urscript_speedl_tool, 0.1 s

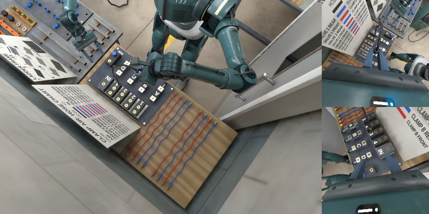R -336 1003 466, 40 76 -51, -78 0 -62, 60. L -87 764 289, -55 81 20, 33 -1 94, 14. Base. Camera 1208, 0 98 19, 100 0 0

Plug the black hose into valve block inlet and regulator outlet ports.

speedl(in_tool([-0.010, 0.004, 0.020, 0.09, -0.07, -0.18]), a=5) # right
rq_move(129) # right
speedl(in_tool([0.060, 0.035, 0.056, -0.06, 0.15, 0.11]), a=5) # left
rq_move(255) # left
set_base([0.000, 0.000, 0.00])
